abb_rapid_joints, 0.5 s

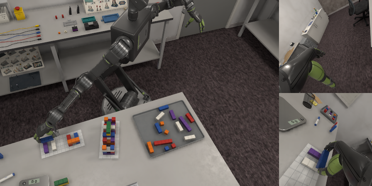R joints -37 32 92 63 9 -70 49, -184 -784 84, 0 0 -100, -70 -72 0, 69, tips 15 6 124, 24 90 126, 6 90 125, -10 43 56, -22 42 51. L joints 20 71 12 134 73 -98 38, 366 343 367, 0 0 -100, -100 0 0, 96, tips 15 12 123, 21 -106 124, 4 -106 125, -13 -107 122, -28 -104 102. Torso joints 445. Base. Camera 542 -1142 1469, -21 55 -81, 90 42 6
T_ROB_R: MoveAbsJ [-37.3,32.1,92.4,63.2,9.0,-70.0,49.3], vmax, fine, tool0;
T_ROB_R: g_MoveTo 69.0;
T_ROB_R: Set_thumb [15.3,6.4,124.5];
T_ROB_R: Set_index [23.5,90.4,125.6];
T_ROB_R: Set_middle [6.2,90.3,125.3];
T_ROB_R: Set_ring [-10.2,43.4,55.6];
T_ROB_R: Set_little [-21.9,42.0,50.9];
T_ROB_L: MoveAbsJ [19.6,71.4,12.4,133.6,73.2,-98.0,37.6], vmax, fine, tool0;
T_ROB_L: g_MoveTo 96.0;
T_ROB_L: Set_thumb [15.0,12.0,123.1];
T_ROB_L: Set_index [21.1,-105.6,124.2];
T_ROB_L: Set_middle [4.0,-106.2,125.3];
T_ROB_L: Set_ring [-12.6,-106.9,121.5];
T_ROB_L: Set_little [-28.2,-104.4,102.2];
Set_torso [444.8];
Set_base [0.0,0.0,0.0];

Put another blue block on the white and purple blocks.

T_ROB_R: MoveAbsJ [-36.1,31.5,91.3,61.3,8.3,-66.7,49.6], vmax, fine, tool0;
T_ROB_R: g_MoveTo 54.0;
T_ROB_R: Set_thumb [16.3,40.4,119.5];
T_ROB_R: Set_index [22.5,73.2,125.5];
T_ROB_R: Set_middle [6.4,72.1,122.2];
T_ROB_R: Set_ring [-10.3,43.7,55.4];
T_ROB_R: Set_little [-21.3,41.1,51.7];
